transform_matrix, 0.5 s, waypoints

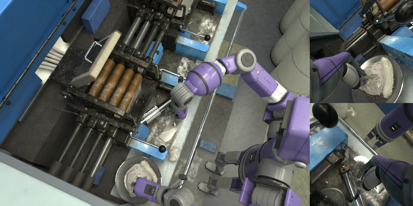R 485 -14 50, 62 13 -77, -77 -6 -63, 6, tips 15 37 124, 23 57 126, 6 58 125, -10 40 66. L 469 334 72, 29 10 -95, -95 -5 -29, 1, tips 15 -33 124, 24 -50 125, 6 -49 125, -10 -42 57. Base. Camera 385 346 1067, 16 -34 -93, -92 -40 -1
right matrix: 0.130 -0.775 0.619 0.485 -0.989 -0.061 0.131 -0.014 -0.064 -0.629 -0.775 0.050; gripper: 0.006; thumb: 0.015 0.037 0.124; index: 0.023 0.057 0.126; middle: 0.006 0.058 0.125; ring: -0.010 0.040 0.066
left matrix: 0.075 -0.954 0.289 0.469 -0.994 -0.048 0.099 0.334 -0.081 -0.295 -0.952 0.072; gripper: 0.001; thumb: 0.015 -0.033 0.124; index: 0.024 -0.050 0.125; middle: 0.006 -0.049 0.125; ring: -0.010 -0.042 0.057
base: 0.000 0.000 0.000

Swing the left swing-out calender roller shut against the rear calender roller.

right matrix: -0.028 -0.535 0.844 0.537 -0.996 0.088 0.023 -0.044 -0.086 -0.840 -0.535 0.048; thumb: 0.015 0.036 0.124
left matrix: 0.076 -0.954 0.289 0.469 -0.994 -0.048 0.100 0.333 -0.081 -0.295 -0.952 0.092; gripper: 0.031; thumb: 0.015 -0.024 0.124; index: 0.024 -0.071 0.125; middle: 0.006 -0.070 0.125; ring: -0.010 -0.040 0.066
